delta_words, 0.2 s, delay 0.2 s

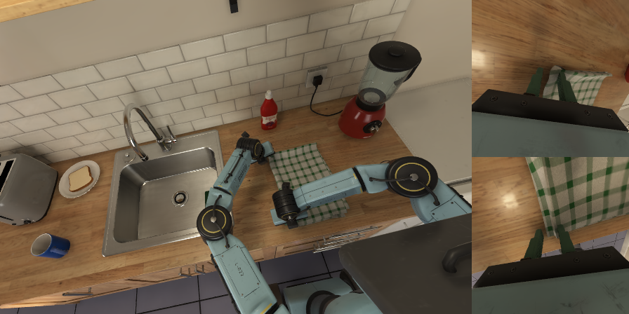R 98 833 222, 15 99 3, 97 -16 18, 30. L 31 830 501, 33 89 32, 90 -40 17, 30. Camera 1773, -11 85 52, 99 13 0

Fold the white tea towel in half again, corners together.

R left 9 up 1 near 1 tipnear 1 tipleft 4 L left 13 up 13 near 4 tipnear 1 tipleft 3
